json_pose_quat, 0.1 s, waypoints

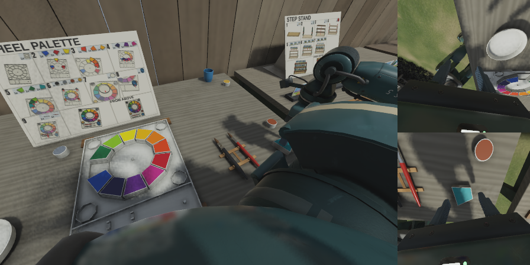R 154 -462 55, 0 0 -100, 1 -100 0, 66. L 286 326 157, -32 -20 -93, 73 -68 -10, 58. Base. Head -39 46. Camera 92 -51 382, 54 -44 -72, -63 -78 0
{"right": {"position": [0.154, -0.462, 0.055], "rotation": [0.001, 1.000, 0.007, -0.002], "gripper": 0.066}, "left": {"position": [0.286, 0.326, 0.157], "rotation": [0.028, 0.896, 0.400, -0.190], "gripper": 0.058}, "base": [0.000, 0.000, 0.000], "head": [-0.681, 0.799]}

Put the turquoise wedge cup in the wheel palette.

{"right": {"position": [0.154, -0.462, 0.034]}, "head": [-0.679, 0.798]}
